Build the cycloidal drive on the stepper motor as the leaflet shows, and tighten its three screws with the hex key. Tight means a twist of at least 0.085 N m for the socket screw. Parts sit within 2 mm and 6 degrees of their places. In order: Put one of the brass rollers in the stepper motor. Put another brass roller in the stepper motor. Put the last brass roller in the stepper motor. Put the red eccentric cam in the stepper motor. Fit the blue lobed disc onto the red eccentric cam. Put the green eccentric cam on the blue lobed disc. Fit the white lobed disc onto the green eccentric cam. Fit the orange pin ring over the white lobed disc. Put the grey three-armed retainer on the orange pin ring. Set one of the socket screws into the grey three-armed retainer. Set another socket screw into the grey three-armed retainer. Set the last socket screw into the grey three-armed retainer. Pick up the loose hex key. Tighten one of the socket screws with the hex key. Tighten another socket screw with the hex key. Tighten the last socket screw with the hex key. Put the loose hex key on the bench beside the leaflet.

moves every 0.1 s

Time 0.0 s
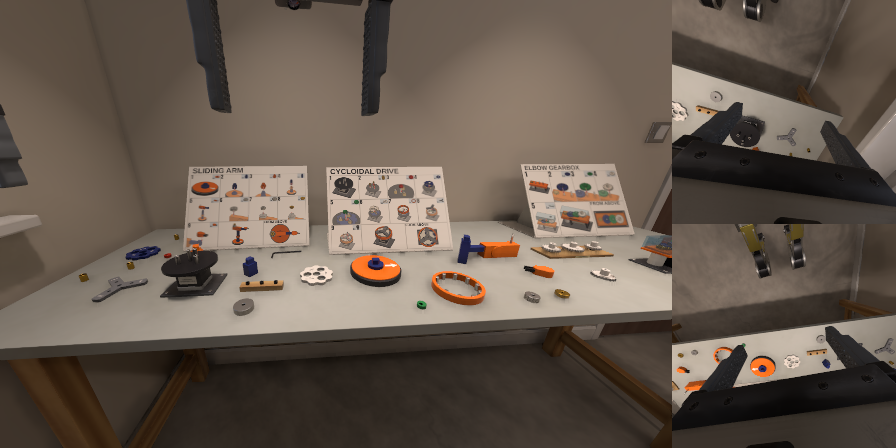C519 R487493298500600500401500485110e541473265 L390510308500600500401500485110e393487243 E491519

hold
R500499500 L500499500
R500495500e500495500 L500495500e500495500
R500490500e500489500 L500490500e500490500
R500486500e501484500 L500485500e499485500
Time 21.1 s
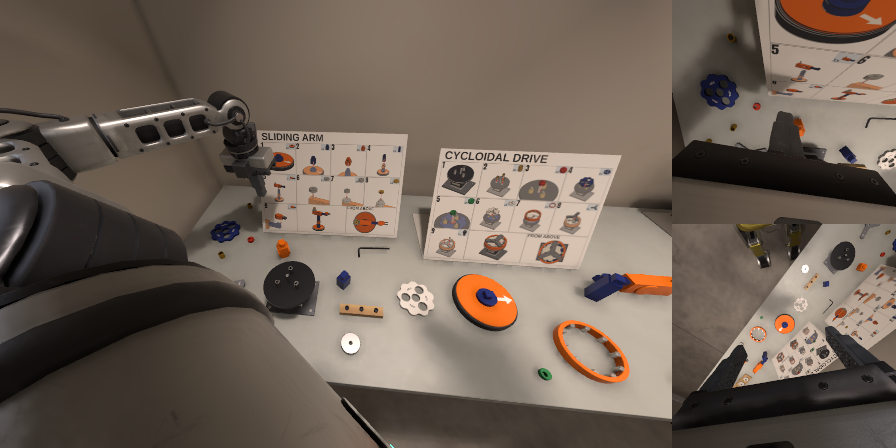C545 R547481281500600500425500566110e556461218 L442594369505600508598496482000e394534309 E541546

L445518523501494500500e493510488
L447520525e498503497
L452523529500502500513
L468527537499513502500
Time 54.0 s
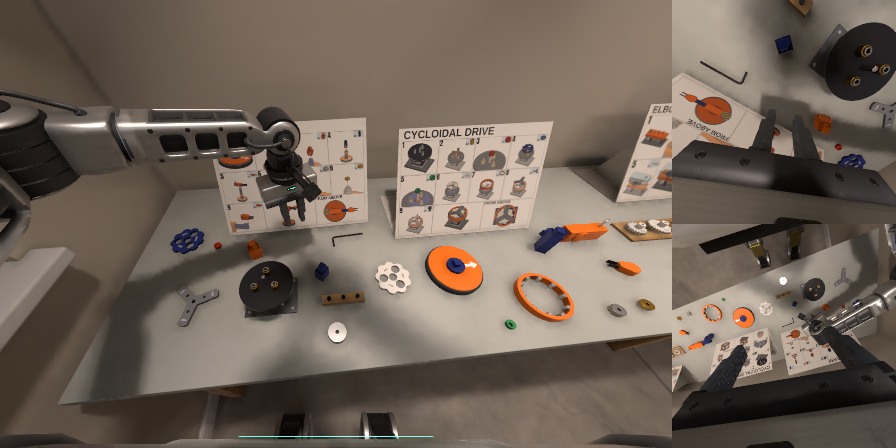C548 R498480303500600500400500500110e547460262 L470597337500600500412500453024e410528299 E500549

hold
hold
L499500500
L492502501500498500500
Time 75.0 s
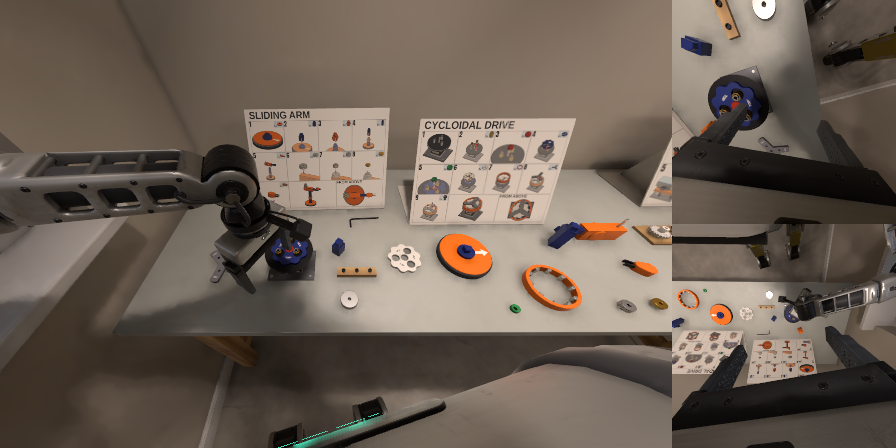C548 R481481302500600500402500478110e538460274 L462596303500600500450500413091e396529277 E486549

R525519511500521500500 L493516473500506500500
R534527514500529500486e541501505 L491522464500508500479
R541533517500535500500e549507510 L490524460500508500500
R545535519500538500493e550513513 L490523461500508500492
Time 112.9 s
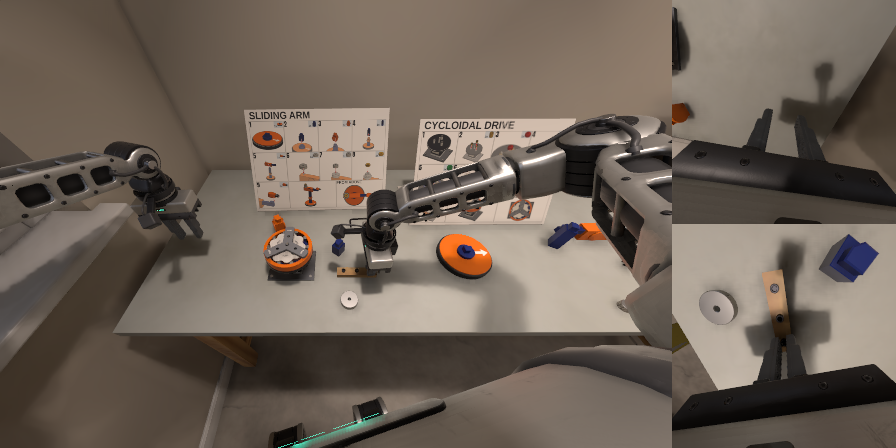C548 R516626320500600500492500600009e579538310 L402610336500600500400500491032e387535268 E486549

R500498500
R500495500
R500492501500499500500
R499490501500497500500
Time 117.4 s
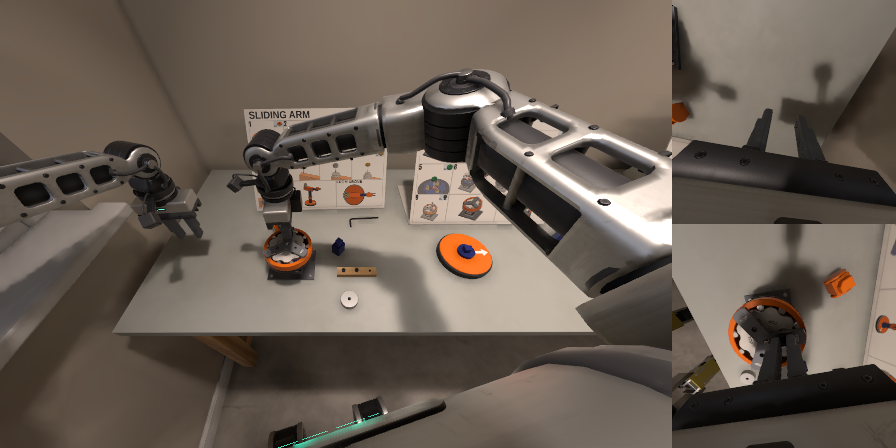C548 R465604333500600500503500600009e532528317 L402610336500600500400500491032e387535269 E486549

R499501500500555501500
R499501500500554500500
R499501500500554500500
R499501500500555500500
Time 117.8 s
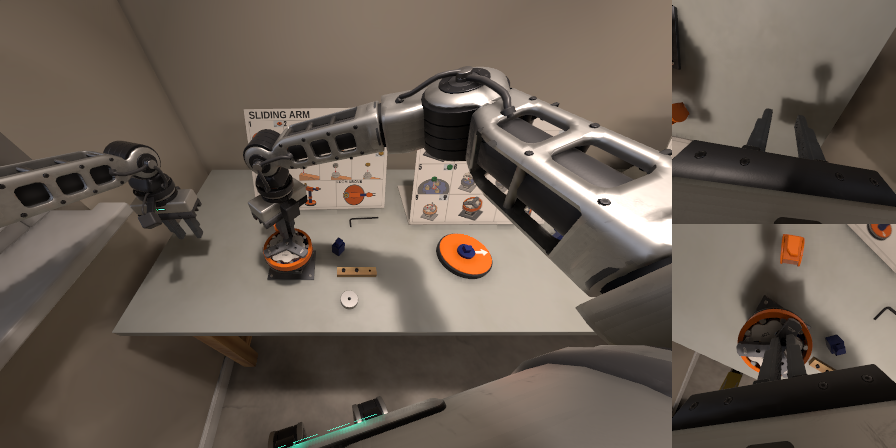C548 R465604333500600500575500566009e532527317 L402610336500600500400500490032e387535268 E486549

R499501500500555500500
R500501500500555500500
R500501500500555501500e497495500
R500501500500555500500
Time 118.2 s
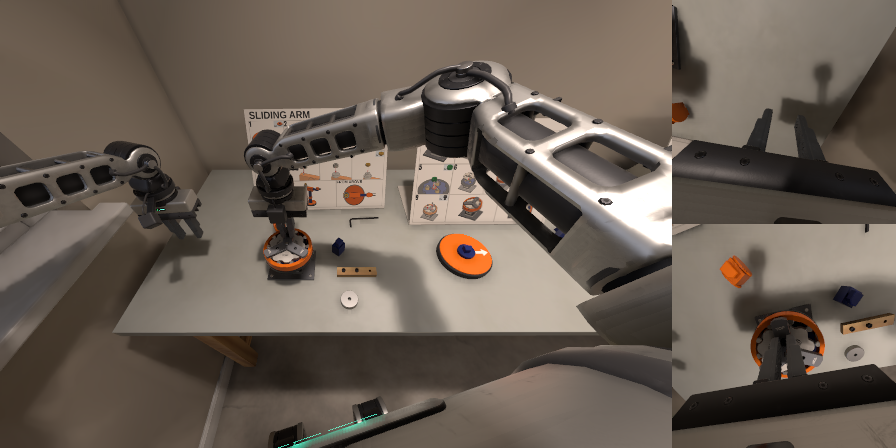C548 R465605333500600500599500489009e532526317 L402610336500600500400500490032e387535269 E486549

R500501500500555500500 L500500500
R500501500500555500500
R500501500500555500500
R500501500500555500500
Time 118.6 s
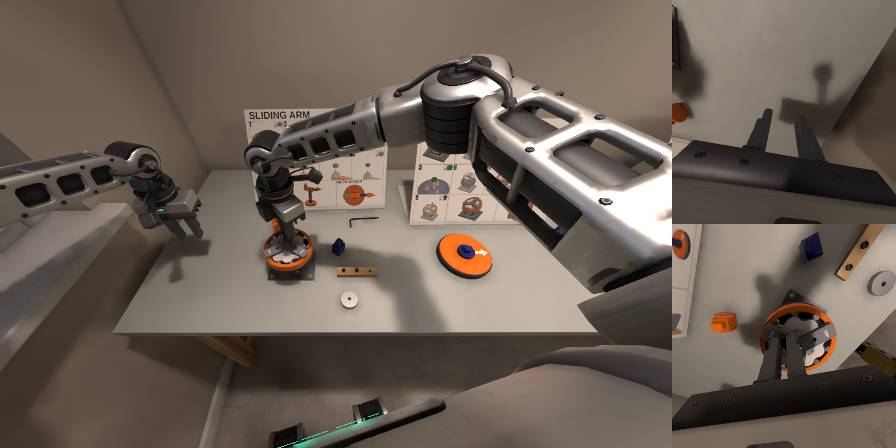C548 R465605333500600500559500419009e531525316 L402610336500600500400500491032e387535269 E486549

R500501500500555500500
R500501500500551500500
R500501500500531500500
R500501500500511500500
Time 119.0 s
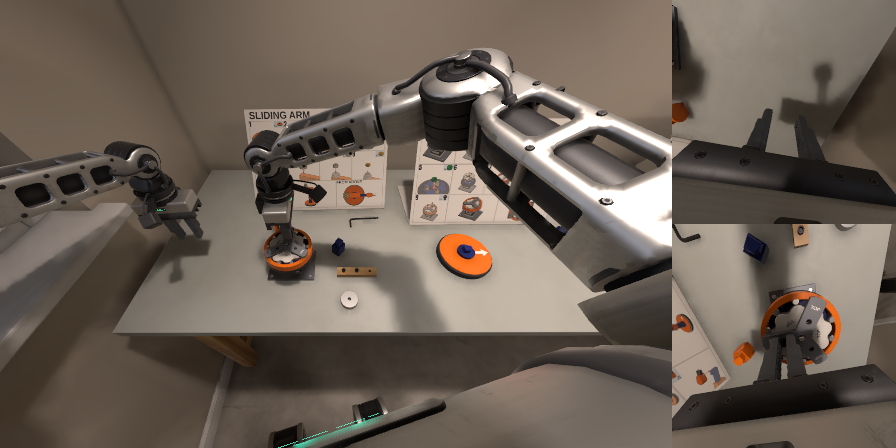C548 R465605333500600500504500400009e530523316 L402610336500600500400500491032e387535268 E486549

hold
hold
R500501500500499500510
R500501500500499500508
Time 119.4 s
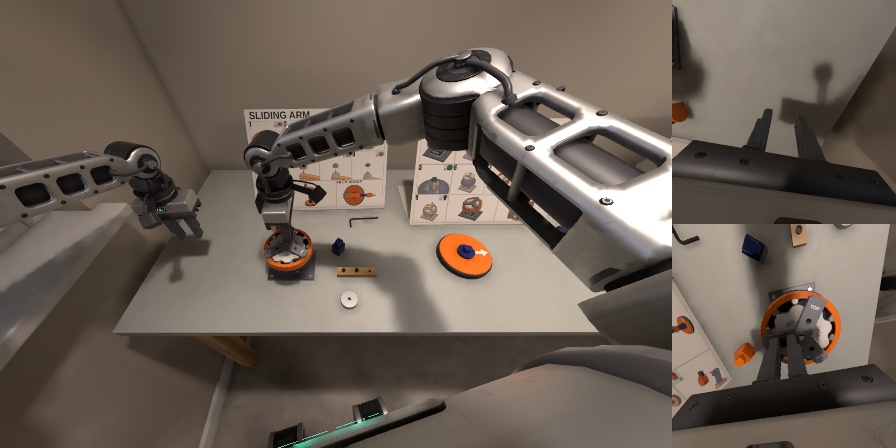C548 R465605333500600500503500400019e530523316 L402610336500600500400500490032e387535268 E486549

hold
R500500500500500500500
hold
hold
R500493501500496500500
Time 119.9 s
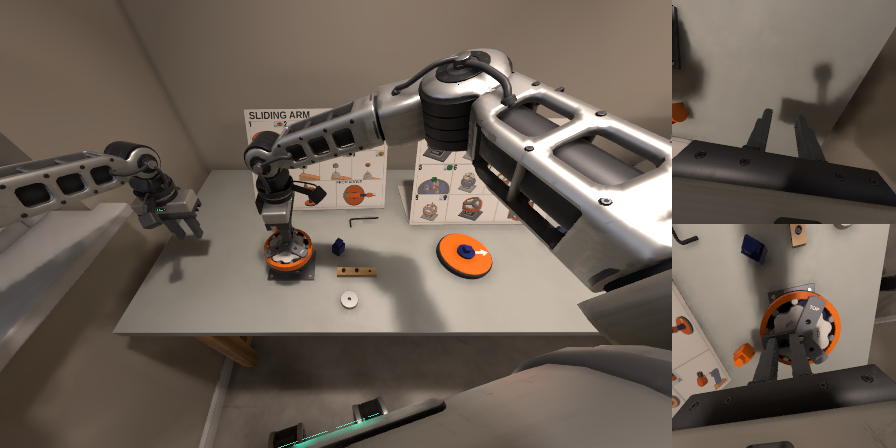C548 R465605332500600500503500400017e530523316 L402610336500600500400500490032e387535268 E486549

R501487500500489500500
R504482499500475500500
R509481498500462500503
R519488495500455500500
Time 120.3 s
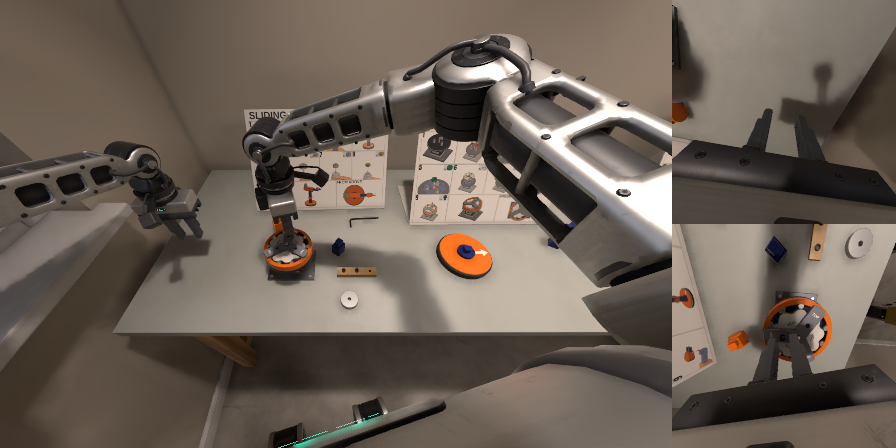C548 R467598332500600500538500408019e534520317 L402610336500600500400500490032e387535268 E486549

R527496492500452500500
R531500491500450500500e531494502
R532502491500450500500
R531505491500451499500
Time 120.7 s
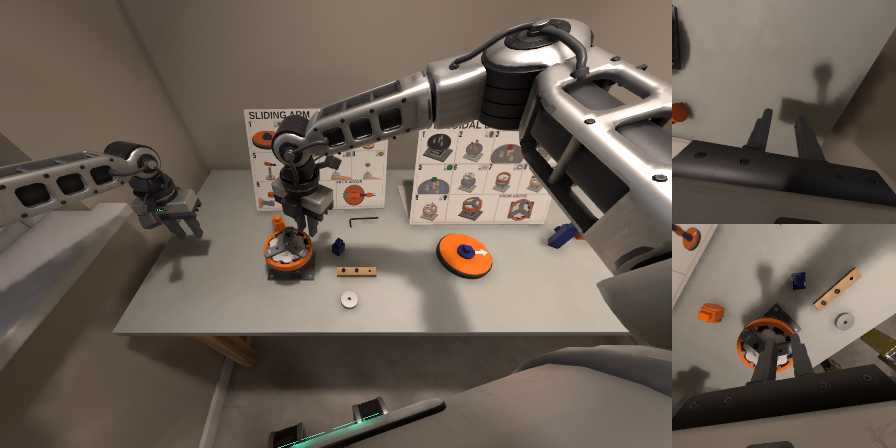C548 R480597328499600500591501458020e547518318 L402610336500600500400500490032e387535268 E486549

R529509492500451499500
R528513492500450499500
R527517492499450500503
R525520492499451500500e519508498
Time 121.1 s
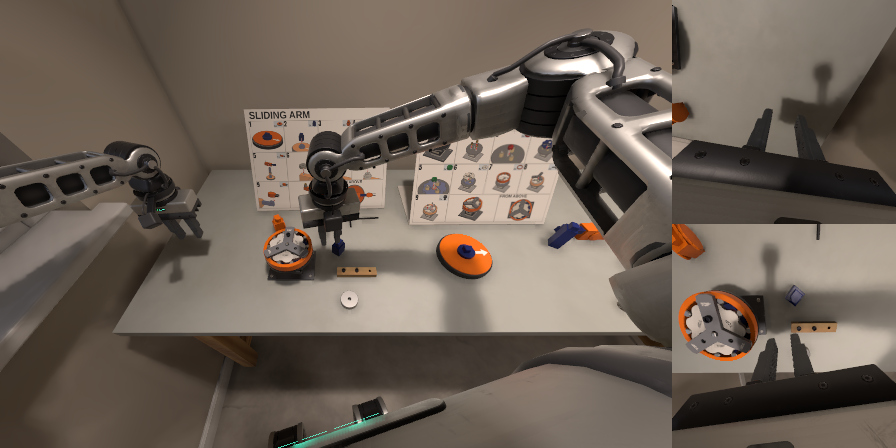C548 R492602325500600500595500531021e559520317 L402610336500600500400500490032e387535268 E486549

R524522493500451500500e518507497
R524523493500450500500e516507497
R524523493500450500500
R521523494500451500500
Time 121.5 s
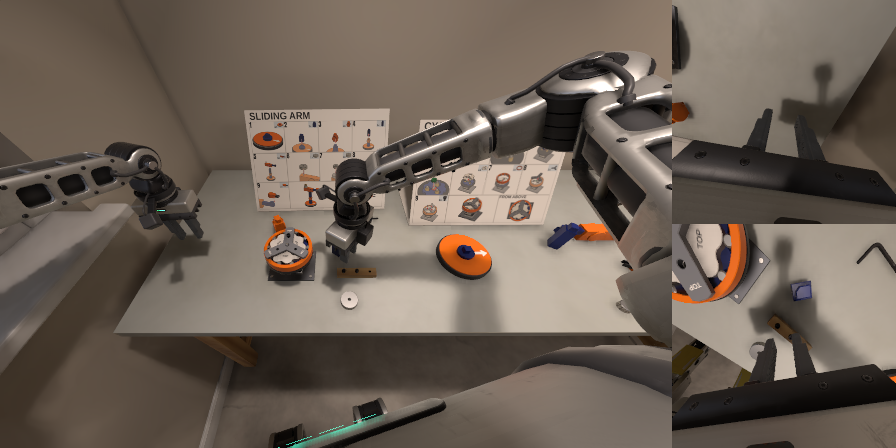C548 R503613322500600500549500587023e567524316 L402611336500600500400500490032e387535268 E486549

R518524495500454500500
R510520498500464500500
R503515499500475500500
R500508500500487500500
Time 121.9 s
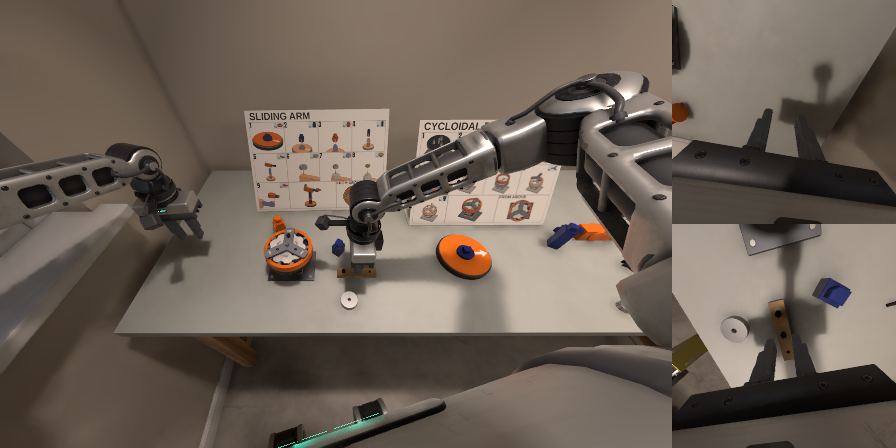C548 R508622320500600500495500600023e569529315 L402611336500600500400500490032e387535269 E486549

hold
hold
hold
R500505500
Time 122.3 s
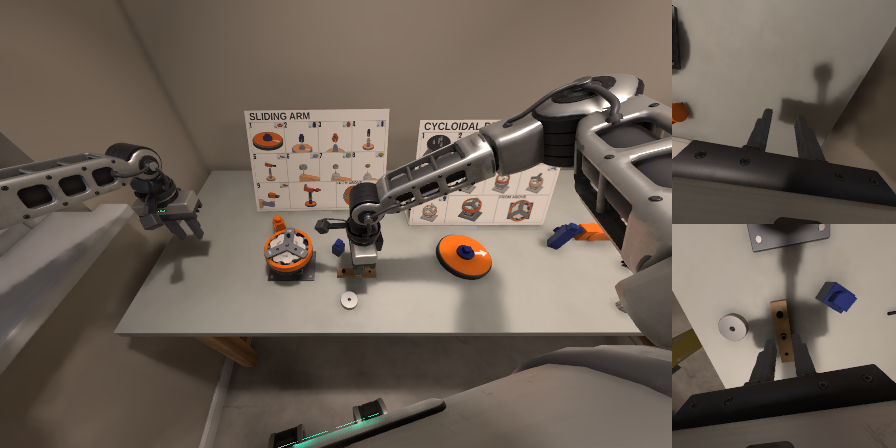C548 R508623320500600500492500600023e569529315 L402611336500600500400500491032e387535269 E486549

R500509499501500500500
R500511499
R500509499
R500506500
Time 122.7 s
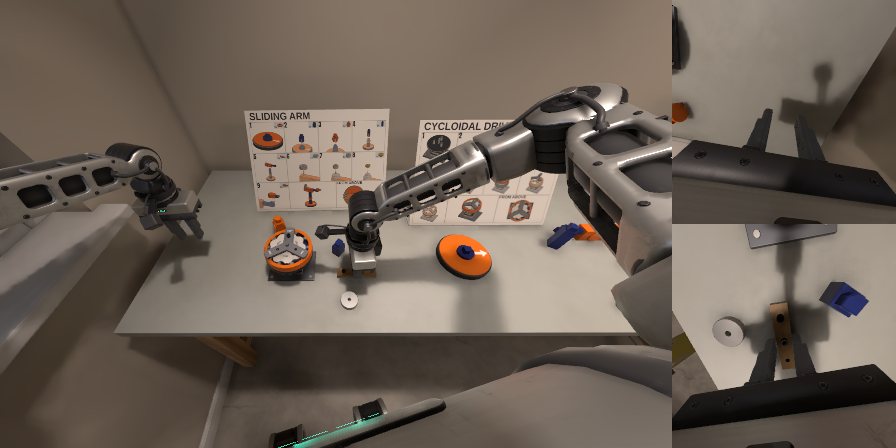C548 R508627320500600501492499600023e567531315 L402611336500600500400500490032e387535269 E486549

hold
hold
R500500500500500500477
hold
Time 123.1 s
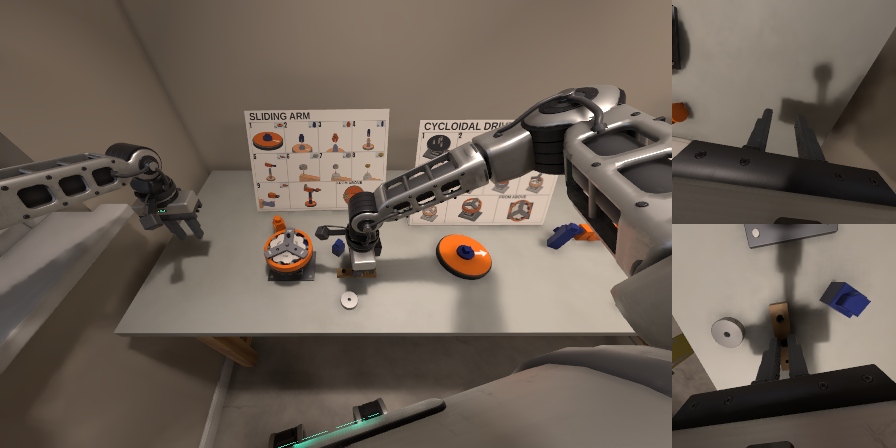C548 R508627320500600501492499600009e567532315 L402611336500600500400500490032e387535269 E486549

hold
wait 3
R500497500
R500494500
R500492500500499500500e498491501
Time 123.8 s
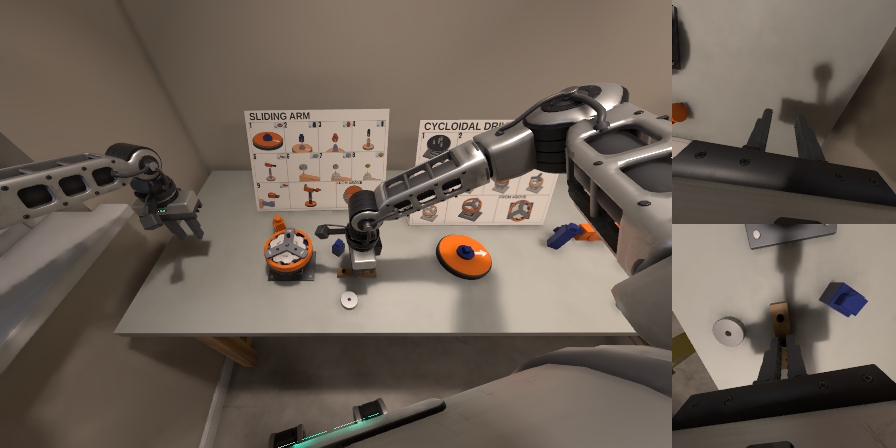C548 R508626320500600501492499600009e568531315 L402611336500600500400500490032e387535269 E486549

R500490500500496499500e498490501
R499484500500486499500
R496477501500474500500
R486473501499462500500
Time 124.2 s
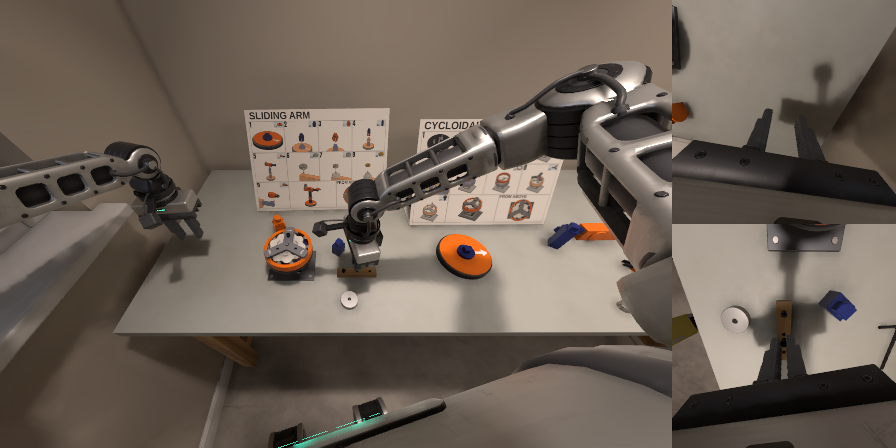C548 R507618320500600501471499596009e568525315 L402610336500600500400500490032e387535268 E486549

R475471501499454500500
R469471502500450499500
R467472502500449499500
R466473503500449500500e472489503
